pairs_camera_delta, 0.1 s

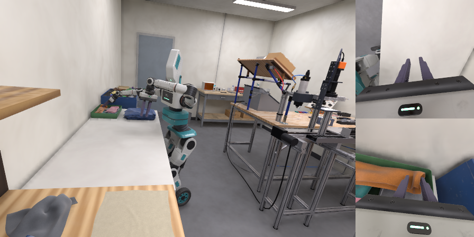R -917 -161 2218, -80 55 24, -7 -48 88, 40. L -258 -28 1369, -26 94 22, -82 -10 -56, 30. Base. Camera 1455, 9 -95 -29

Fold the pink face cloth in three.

R: position x=+8 y=-10 z=-3 rotation rx=-0.3 ry=-0.2 rz=-1.2 | L: position x=+0 y=+0 z=+0 | base forward=+0 left=+0 turn_left=+0.0
